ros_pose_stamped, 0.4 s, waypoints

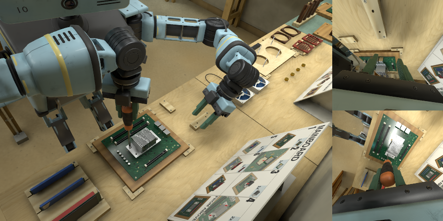R 417 -12 213, 1 -2 -100, 76 65 0, 29. L 501 226 93, -19 -50 -85, 94 -35 0, 53. Base. Camera 779 -249 721, -45 49 -75, 66 74 8
right_pose: {position: {x: 0.4165, y: -0.0115, z: 0.2130}, orientation: {x: 0.418, y: 0.909, z: -0.006, w: 0.009}}
right_gripper: {position: 0.0289}
left_pose: {position: {x: 0.5011, y: 0.2258, z: 0.0933}, orientation: {x: 0.791, y: 0.546, z: -0.228, w: 0.158}}
left_gripper: {position: 0.0525}
base: {forward: 0.0000, left: 0.0000, turn_left: 0.000}

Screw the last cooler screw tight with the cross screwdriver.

right_pose: {position: {x: 0.4168, y: -0.0104, z: 0.2146}, orientation: {x: 0.149, y: 0.989, z: -0.003, w: 0.010}}
right_gripper: {position: 0.0000}
left_pose: {position: {x: 0.5010, y: 0.2259, z: 0.0932}, orientation: {x: 0.791, y: 0.546, z: -0.228, w: 0.158}}
